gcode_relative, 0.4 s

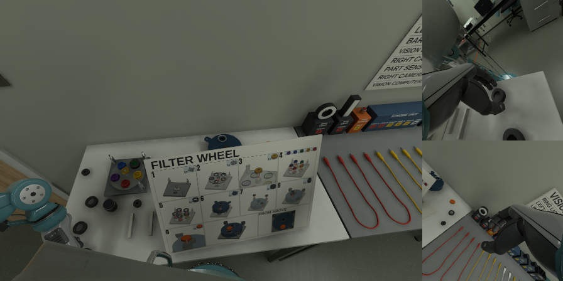R 471 -438 343, 0 0 -100, 92 39 0, 34, tips 15 22 124, 24 71 125, 6 71 125. L 132 369 21, 0 0 -100, 66 75 0, 44, tips 15 -18 124, 24 -76 125, 6 -76 125. Base. Head 10 52. Camera 122 14 619, 60 11 -79, 18 -98 0

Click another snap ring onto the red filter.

T1 G91 G1 X0.0 Y0.0 Z0.0 A0.0 B0.0 C0.0 S34.1
T2 G91 G1 X0.4 Y0.2 Z-5.4 A0.0 B0.0 C0.0 S43.8
